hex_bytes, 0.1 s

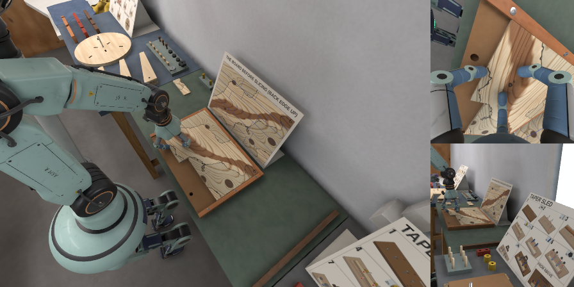R -155 660 434, 10 99 7, 83 -13 55, 58, tips 0 -37 138, 32 19 138, -32 19 138. Base. Camera 693, 0 84 54, 100 0 0

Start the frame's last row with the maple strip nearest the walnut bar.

8007EA7E080080080096F800800800800800800800800800800800800
